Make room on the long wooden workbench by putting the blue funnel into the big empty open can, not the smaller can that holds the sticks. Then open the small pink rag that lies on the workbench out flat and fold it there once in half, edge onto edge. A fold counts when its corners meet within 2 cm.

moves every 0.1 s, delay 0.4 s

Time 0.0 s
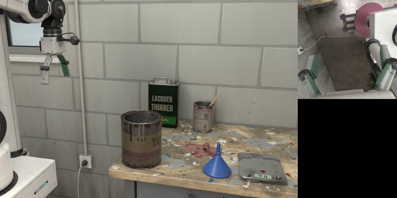C516 R416556508500600500476500403126e362467395

hold
B500505500
B500517500
B500532500
B500545500
B500553500
B500554499
B500548499
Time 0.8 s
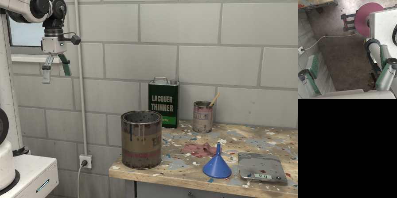C516 R417556514500600500476500403126e364467402

B500538500
B500523500
hold
hold
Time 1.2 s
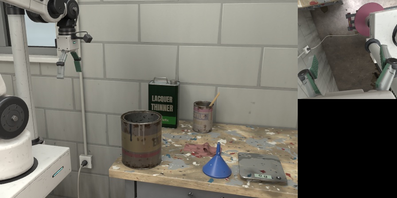C516 R423556537500600500475500403126e370467424

hold
hold
hold
hold
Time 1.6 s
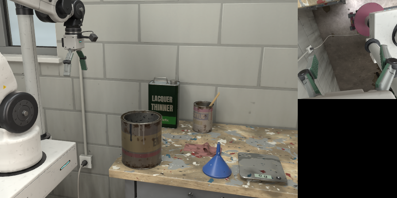C516 R424556542500600500475500403126e371467430

hold
hold
hold
R512504497500499500496
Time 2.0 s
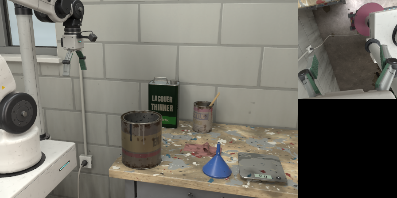C516 R424556542500600500475500403126e371467429

R525508494500497500488
R543513490500496500500
R556517488500494500486
R565520486500493500500
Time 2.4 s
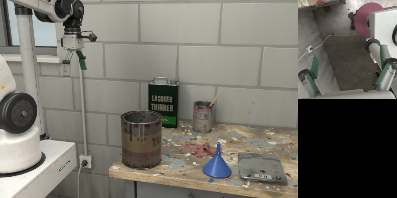C516 R425556542500600500476500403126e371467430

R570521484500493499489
R572522483500493499500
R572522483499492499490
R572522483499492499500
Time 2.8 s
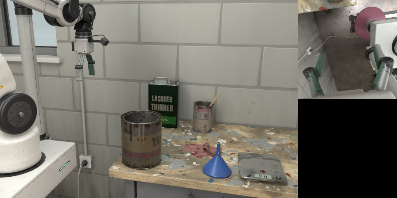C516 R441561539499600500481500402105e369464440

R573522483499492499489
R573522483499492499500
R573523483500492499489
R573523483500493499500
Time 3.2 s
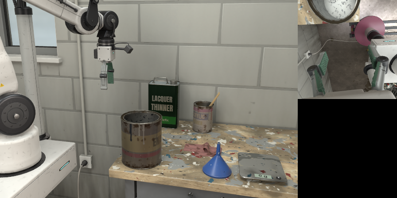C516 R463568534499600501490500401089e376461455

R572523483500493499490
R572522483499493499500
R573522484499492499490
R573523484499492499500
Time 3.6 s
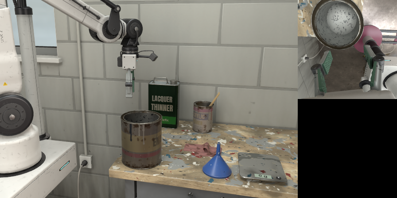C516 R486575529499600501498501400072e391459468

R572523483500492499493
R571525483500492499500
R570527483500493499500
R569530484500493499500
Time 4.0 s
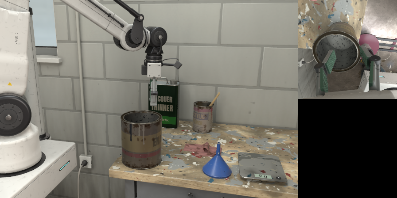C516 R509582524499600500506500400055e410462477

R568533485500493499500
R567535485500493499500
R565536485499493499500
R564536485499493499500
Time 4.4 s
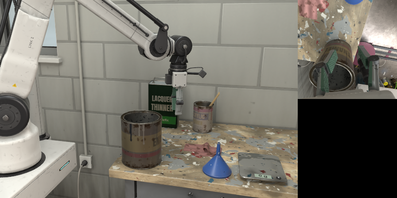C516 R532591519499600500515501401050e430468482

R560534486500494499500
R550528488500495499500
R538522491500496499500
R523513494
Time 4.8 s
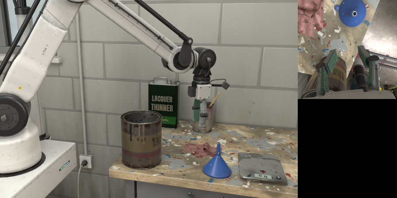C516 R553602515499600500522500403050e449479484

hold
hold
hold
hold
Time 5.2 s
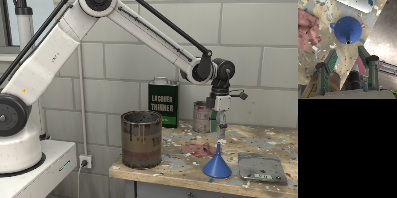C516 R567610512500600500527500404050e461488485

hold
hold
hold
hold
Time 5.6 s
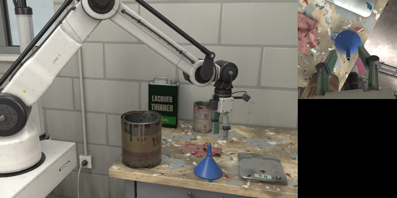C516 R568610511500600500527500404050e462489485

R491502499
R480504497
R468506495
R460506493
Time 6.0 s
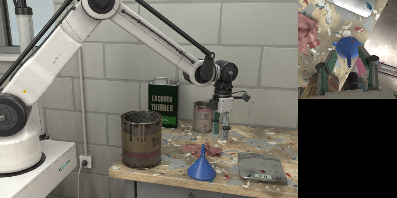C516 R568610511500600500527500404050e462489485

R462506493
R469505494
R480504497
hold
